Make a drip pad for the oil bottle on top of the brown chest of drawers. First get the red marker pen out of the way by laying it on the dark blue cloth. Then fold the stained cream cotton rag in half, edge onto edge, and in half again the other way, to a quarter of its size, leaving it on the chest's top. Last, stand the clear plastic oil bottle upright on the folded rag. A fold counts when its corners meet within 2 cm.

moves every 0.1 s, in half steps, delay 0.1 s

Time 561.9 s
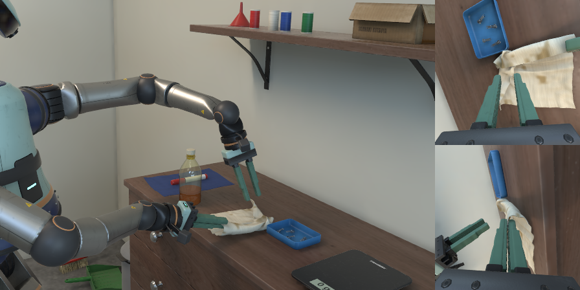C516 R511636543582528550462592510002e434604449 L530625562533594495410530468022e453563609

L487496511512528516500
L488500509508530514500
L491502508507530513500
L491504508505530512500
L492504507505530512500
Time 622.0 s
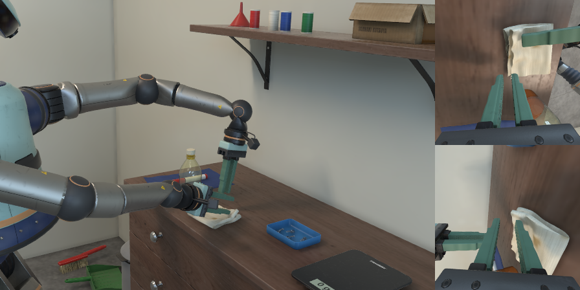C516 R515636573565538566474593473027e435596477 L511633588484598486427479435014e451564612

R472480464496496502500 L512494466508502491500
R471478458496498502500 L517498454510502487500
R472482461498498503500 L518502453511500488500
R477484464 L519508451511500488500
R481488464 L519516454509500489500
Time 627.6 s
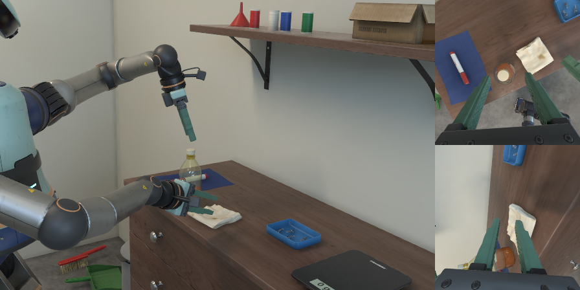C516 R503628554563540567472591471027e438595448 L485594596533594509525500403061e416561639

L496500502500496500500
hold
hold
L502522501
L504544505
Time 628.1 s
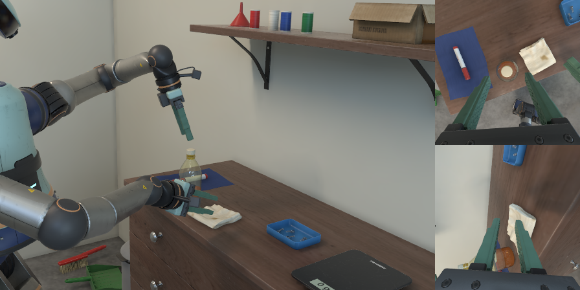C516 R503628554563540567472591471027e438595448 L484594597533594510528500404061e415561639

L508554507
L510554506
L511542504
L510528503
L506514501
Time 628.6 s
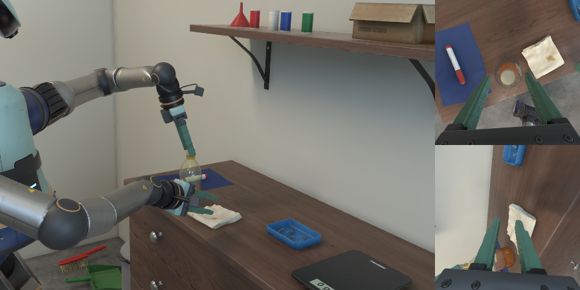C516 R503628554563540567472591471027e438595448 L486607598533594509528500404061e414564640

L502506501
hold
hold
L500498500500500500460
L500498500500500500460
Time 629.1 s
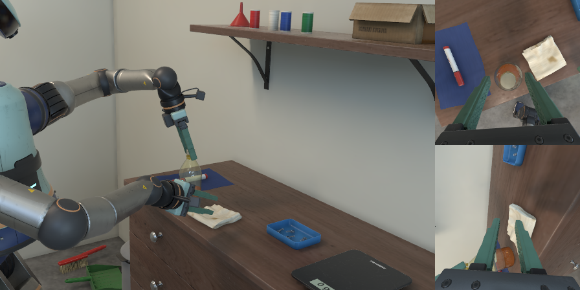C516 R503628554563540567472591471027e438595448 L487609598533594509528500404056e414565640

L500500500500500500460
L500500500500500500463
hold
hold
hold
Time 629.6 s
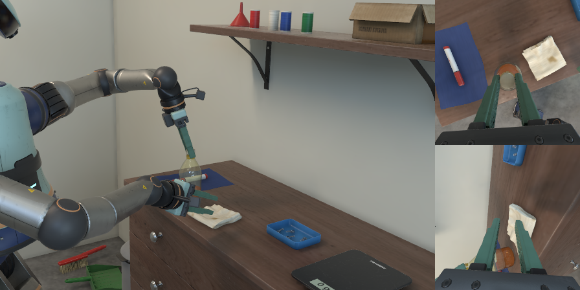C516 R503628554563540567472591471027e438595448 L487609598533594509528500404025e414565640

hold
L500496500
L501470498
L505440496
L517430478e529456484
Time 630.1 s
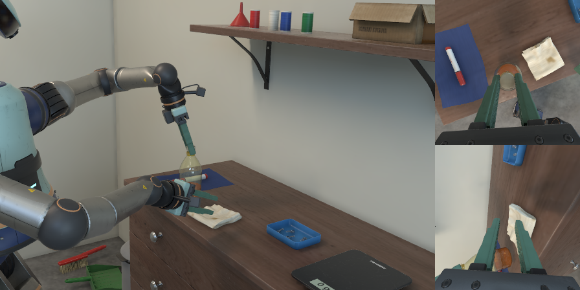C516 R503628554563540567472591471027e438595448 L487602598533594509528500404025e415563639

L534440457e547444474
L548464440e561444461
L556488429e566450452
L560498426
L554502432
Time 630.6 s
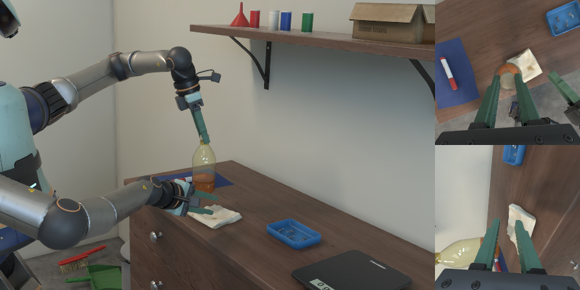C516 R503628554563540567472591471027e438595448 L500594582532594510528500404025e432548628

L540516449
L523530472
L509534489
L502532497
L500530500
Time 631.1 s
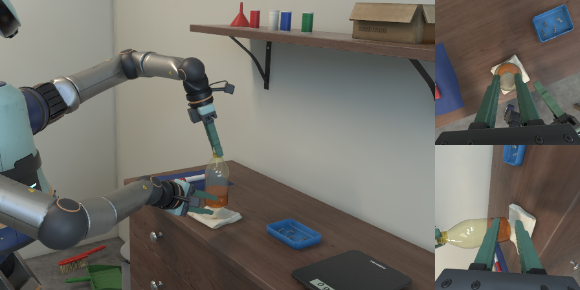C516 R503628554563540567472591471027e438595448 L506600574533594509528500404025e439547622

L499526502
L499516502
hold
hold
hold
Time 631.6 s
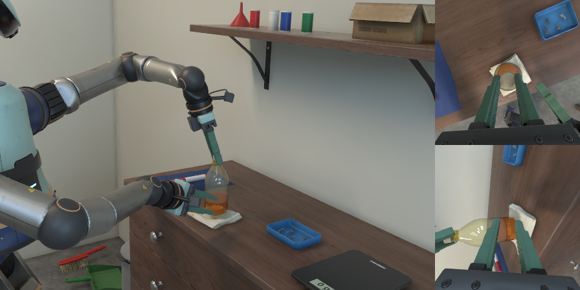C516 R503628554563540567472591471027e438595448 L506605574533594509528500404025e439549623

L498504499
L498510499
L500512500
L500508500
L500506500
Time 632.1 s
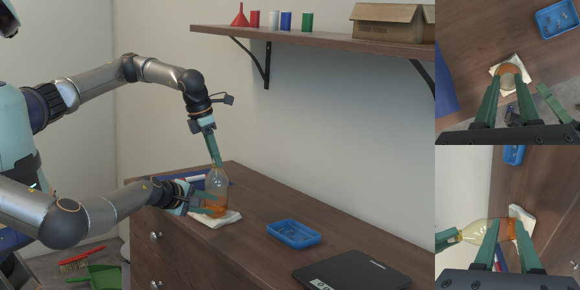C516 R503628554563540567472591471027e438595448 L506607574533594509528500404025e439550623

L500504500
L500502500
hold
hold
hold
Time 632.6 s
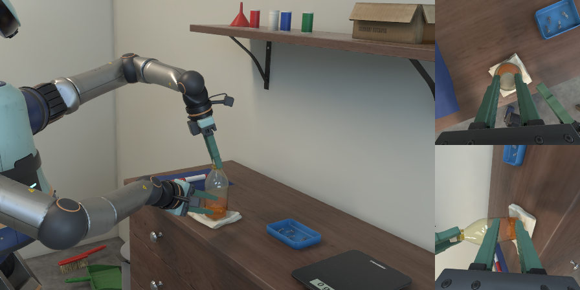C516 R503628554563540567472591471027e438595448 L506608574533594509528500404025e439550623

hold
L500502500
hold
hold
L500502500500500500531
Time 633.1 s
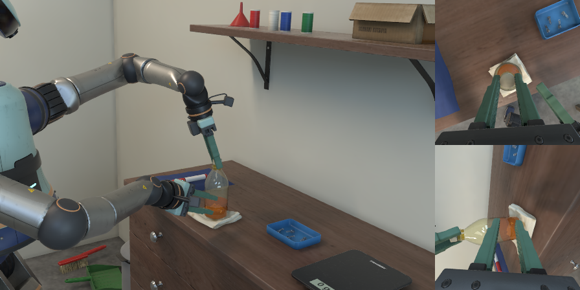C516 R503628554563540567472591471027e438595448 L506608574533594509528500404025e439550623

hold
hold
hold
hold
hold
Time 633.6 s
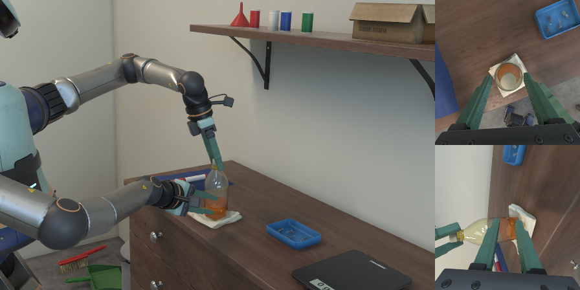C516 R503628554563540567472591471027e438595448 L506608574533594509528500404056e439550623

hold
hold
R498498496 L497496501
R485490482 L489474499
R469480466 L478448494e490480501
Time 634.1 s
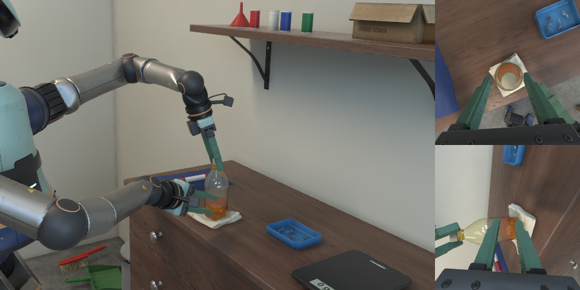C516 R503627553563540567472591471027e438595448 L505607574533594509528500404056e439550623

R457470450 L461432492e483476506
R454466444 L447430493e478478511
R455466442 L437440494e473484515
R458470444 L431450496e472488517
R468476455 L441462499
